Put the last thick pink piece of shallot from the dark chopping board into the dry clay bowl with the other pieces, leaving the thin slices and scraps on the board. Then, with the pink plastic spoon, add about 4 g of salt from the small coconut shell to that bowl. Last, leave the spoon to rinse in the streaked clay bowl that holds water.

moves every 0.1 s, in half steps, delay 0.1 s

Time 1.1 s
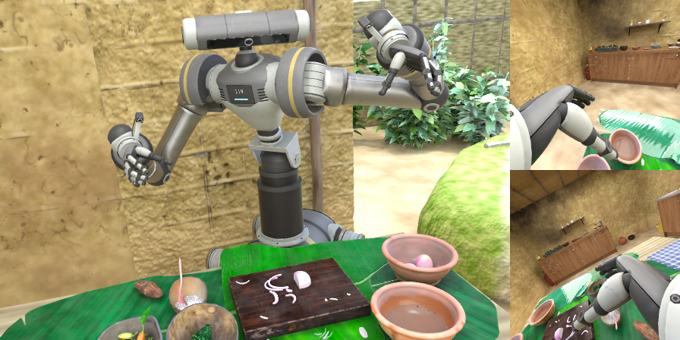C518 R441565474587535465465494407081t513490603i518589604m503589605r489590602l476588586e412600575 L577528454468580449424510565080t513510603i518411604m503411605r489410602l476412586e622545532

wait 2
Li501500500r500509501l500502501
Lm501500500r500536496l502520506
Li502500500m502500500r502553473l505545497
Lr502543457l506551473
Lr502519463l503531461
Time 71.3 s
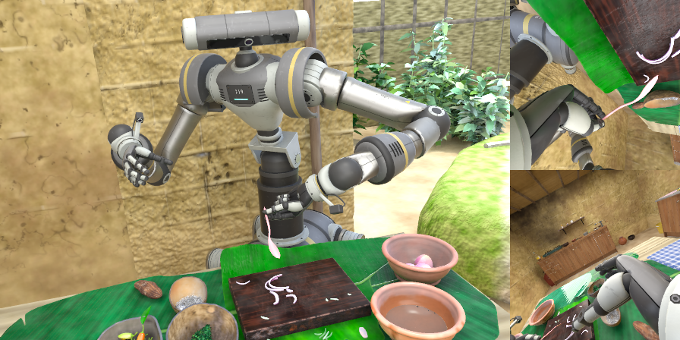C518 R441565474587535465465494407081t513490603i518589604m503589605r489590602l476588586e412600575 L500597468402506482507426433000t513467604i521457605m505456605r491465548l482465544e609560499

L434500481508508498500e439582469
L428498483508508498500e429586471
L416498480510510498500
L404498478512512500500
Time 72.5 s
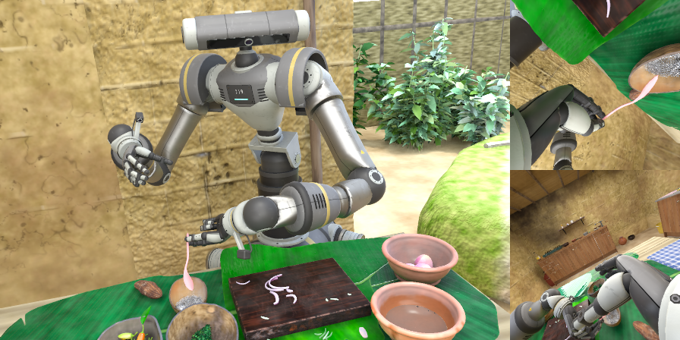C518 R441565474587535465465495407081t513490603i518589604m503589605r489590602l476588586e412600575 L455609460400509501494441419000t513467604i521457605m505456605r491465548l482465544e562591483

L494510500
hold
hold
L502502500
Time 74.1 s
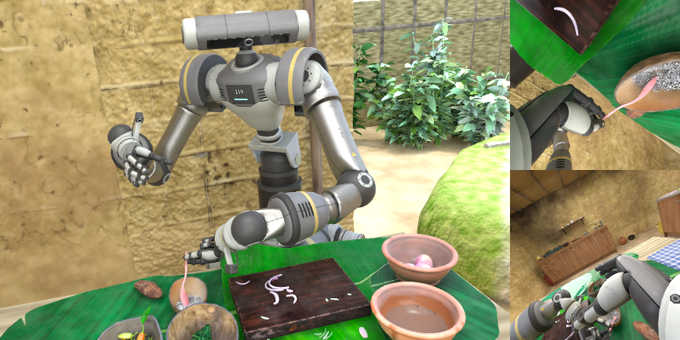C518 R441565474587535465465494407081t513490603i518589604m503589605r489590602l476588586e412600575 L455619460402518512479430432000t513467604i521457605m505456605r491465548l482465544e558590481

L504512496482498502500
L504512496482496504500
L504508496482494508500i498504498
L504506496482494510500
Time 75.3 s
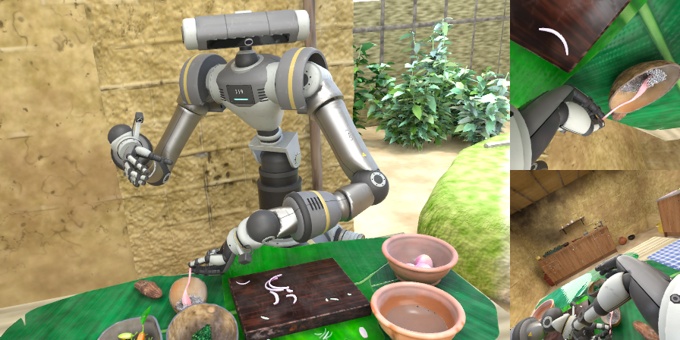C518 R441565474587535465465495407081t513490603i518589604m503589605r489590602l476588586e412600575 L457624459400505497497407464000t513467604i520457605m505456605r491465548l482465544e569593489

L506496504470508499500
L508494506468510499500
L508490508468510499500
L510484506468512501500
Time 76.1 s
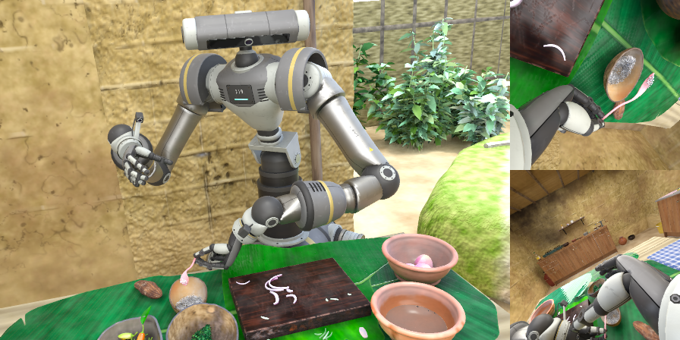C518 R441565474587535465465494407081t513490603i518589604m503589605r489590602l476588586e412600575 L460619462401506508495400505000t513467604i520457605m505456605r491465548l482465544e575589489

hold
hold
hold
hold
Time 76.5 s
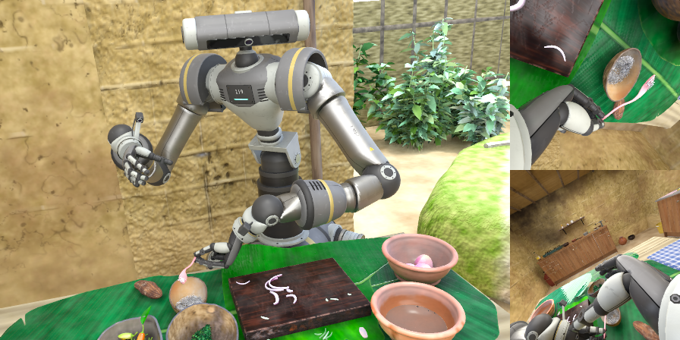C518 R441565474587535465465495407081t513490603i518589604m503589605r489590602l476588586e412600575 L460619462401506508495400505000t513467604i520457606m505456605r491465548l482465544e575589489

hold
hold
hold
Le496516516
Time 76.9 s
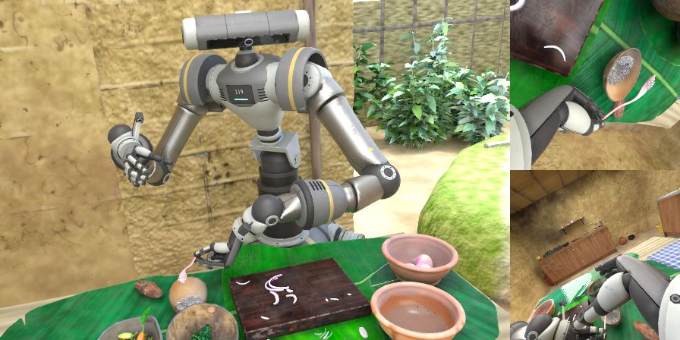C518 R441565474587535465465494407081t513490603i518589604m503589605r489590602l476588586e412600575 L460619461401506508495400505000t513467604i520457606m505456605r491465548l482465544e575589489

Le487534536
Le479544548
L500500500498500500500e475546552
Le469546553
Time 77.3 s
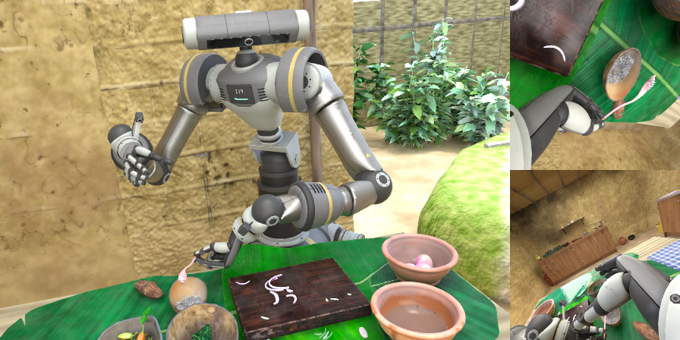C518 R441565474587535465465494407081t513490603i518589604m503589605r489590602l476588586e412600575 L460619461401506509495400506000t513467604i520457606m505456605r491465548l482465544e571598498

Le463544553
Le457542555
Le453538555
Le451534551
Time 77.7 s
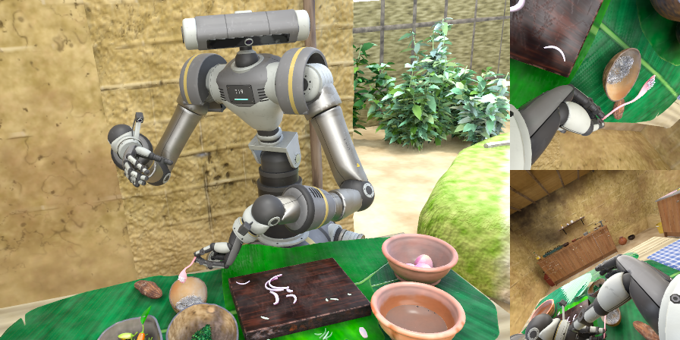C518 R441565474587535465465494407081t513490603i518589604m503589605r489590602l476588586e412600575 L460619461401506509495400506000t513467604i520457606m505456605r491465548l482465544e562607510

L502500500e469520535
L506498502500498502500
L524494506500496504500
L542494511500494504500
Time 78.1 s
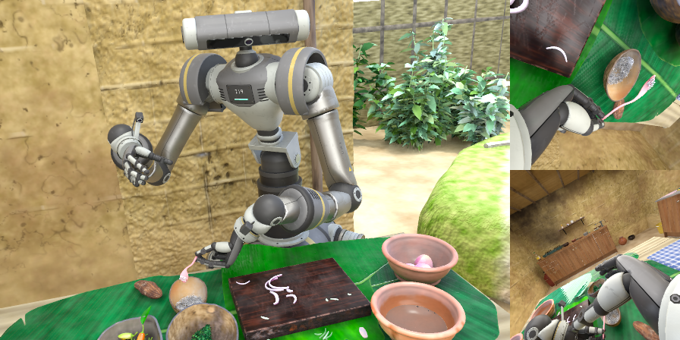C518 R441565474587535465465494407081t513490603i518589604m503589605r489590602l476588586e412600575 L463618462400504507496400506000t513467604i520457606m505456605r491465548l482465544e560609516

L558490515500492506500
L568488519500492506500
L572486519500492508500e557488551
L574488517500490508500
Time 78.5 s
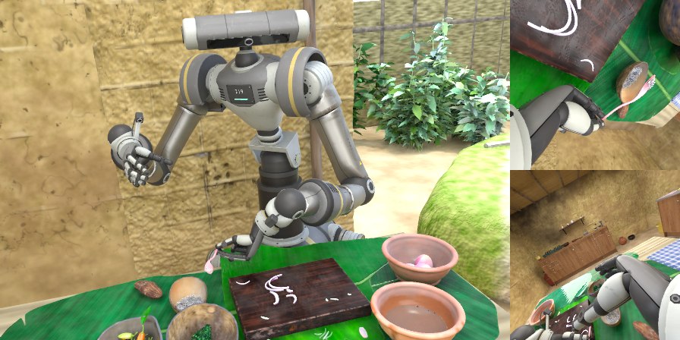C518 R441565474587535465465494407081t513490603i518589604m503589605r489590602l476588586e412600575 L477616466400500501500400506000t513467604i520457606m505456605r491465548l482465544e572607525

L578492517502488506500
L584494516500488504500
L588496514500488502500
L590500514500486500500e547466567
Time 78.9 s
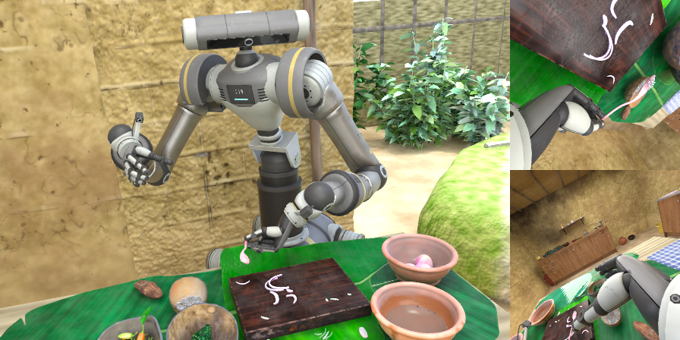C518 R441565474587535465465494407081t513490603i518589604m503589605r489590602l476588586e411600575 L495614469400497492503400505000t513467604i520457606m505456605r491465548l482465544e585601538

L592500514500486500500e541466571
L594500514500486500500e537462569
L592502514500486500500e531460567
L592500514500486502500e523462564
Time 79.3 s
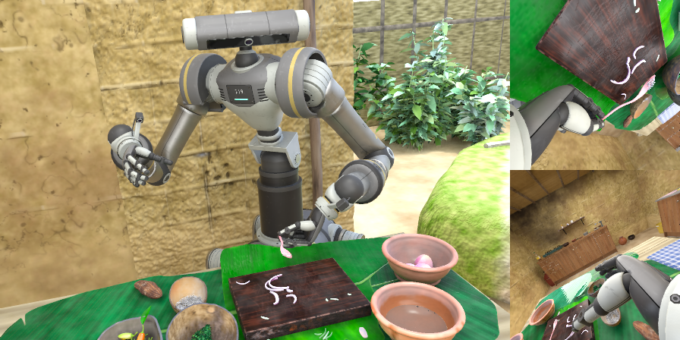C518 R441565474587535465465494407081t513490603i518589604m503589605r489590602l476588586e412600575 L516614472402497481502400506000t513467604i520457606m505456605r491465548l482465544e594593554

L592500514500486500500
L592502512500486500500
L592500512500486500500
L592500514500486500500
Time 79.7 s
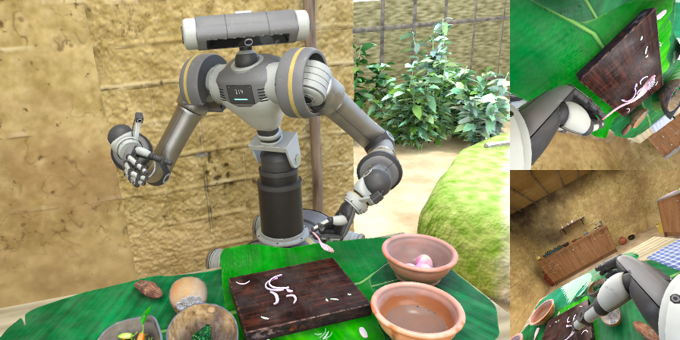C518 R441565474587535465465494407081t513490603i518589604m503589605r489590602l476588586e412600575 L537614474405497470501400506000t513467604i520457606m505456605r491465548l482465544e597585566

L592500514500486500500
L592500514500486500500
L592502514500486502500
L592502512500486502500
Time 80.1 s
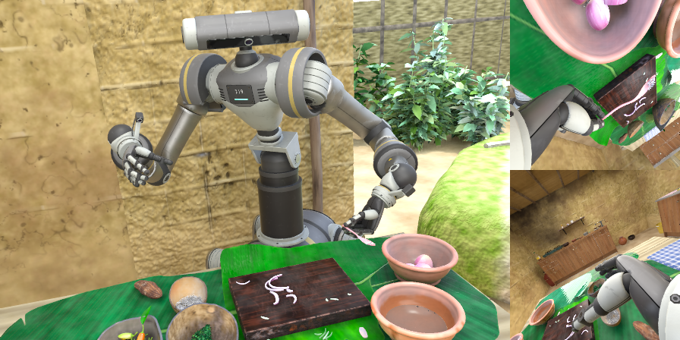C518 R441565474587535465465494407081t513490603i518589604m503589605r489590602l476588586e412600575 L557614477408497460501400506000t513467604i520457606m505456605r491465548l482465544e597579575

L586498512504486500500
L576496513508490500500
L560492513516492504500
L544488511526496508500
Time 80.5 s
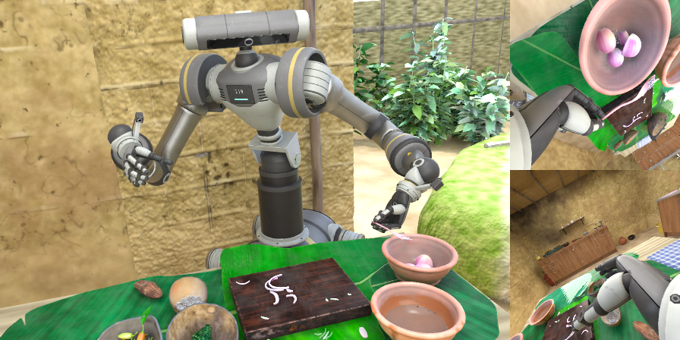C518 R441565474587535465465494407081t513490603i518589604m503589605r489590602l476588586e412600575 L574613480412498453502400499000t513467604i520457606m505456605r491465548l482465544e599574578

L530484507532500509500
L522484502534502509500
L516484496534504511500
L510482490534504511500
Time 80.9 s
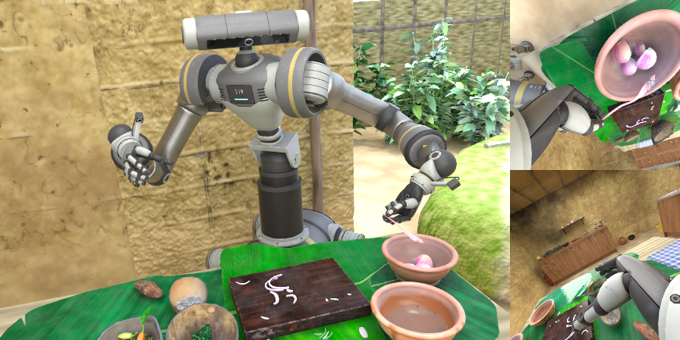C518 R441565474587535465465494407081t513490603i518589604m503589605r489590602l476588586e412600575 L580610481411503454510404475000t513467604i520457606m505456605r491465548l482465544e607566572

L508482486534504511500
L506484486534506511500
L506484486534506511500
L508484486534504511500
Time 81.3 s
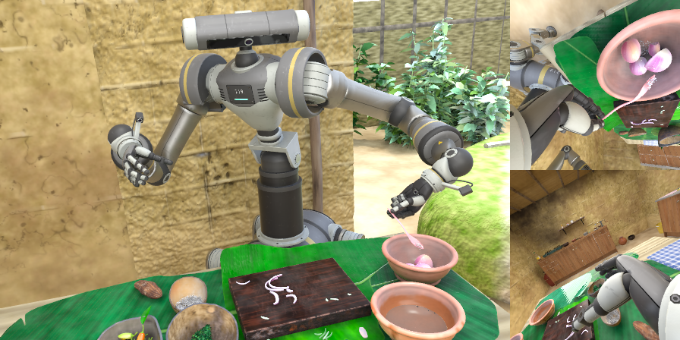C518 R441565474587535465465494407081t513490603i518589604m503589605r489590602l476588586e412600575 L581606478409508459516415450000t513467604i520457606m505456605r491465548l482465544e614561560

L508482486534504511500
L506482486534506511500
L506484486534506511500
L508486486534504511500
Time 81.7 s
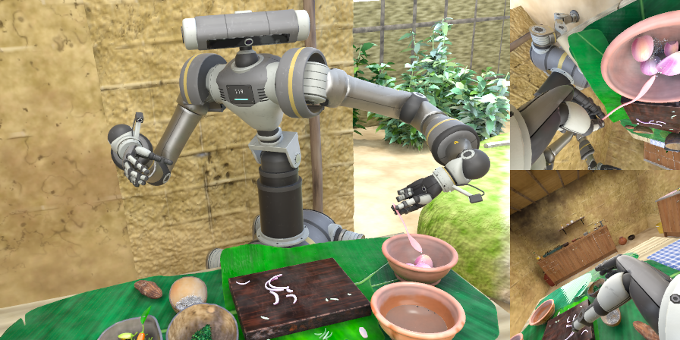C518 R441565474587535465465494407081t513490603i518589604m503589605r489590602l476588586e412600575 L583602475407510464520432429000t513467604i520457606m505456605r491465548l482465544e618557549

L508486488530504509500
L506488490524504506500
L502494494514502504500
L500498496506500504500
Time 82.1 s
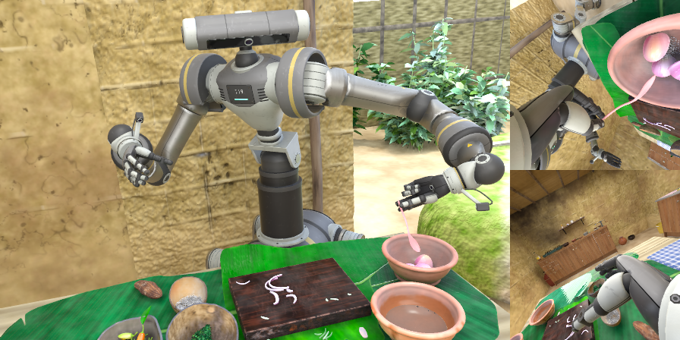C518 R441565474587535465465495407081t513490603i518589604m503589605r489590602l476588586e412600575 L584600473406511468521447418000t513467604i520457606m505456605r491465548l482465544e620554541

L500498498502500502500
hold
hold
L498492502498498498500
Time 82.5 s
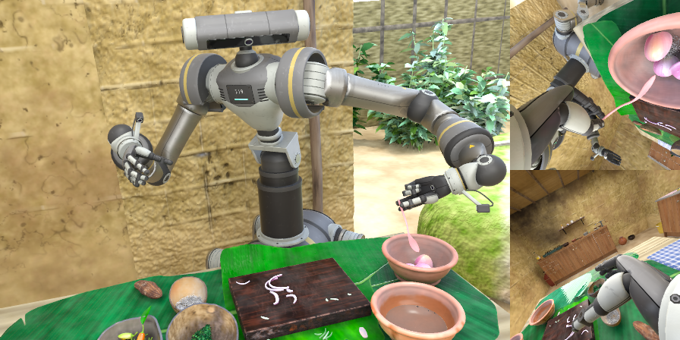C518 R441565474587535465465494407081t513490603i518589604m503589605r489590602l476588586e412600575 L584600473406511469522448417000t513467604i520457606m505456605r491465548l482465544e620554540

L494482502494494496500
L484468498488488494500
L476460488484486490500
L467472457488494488500
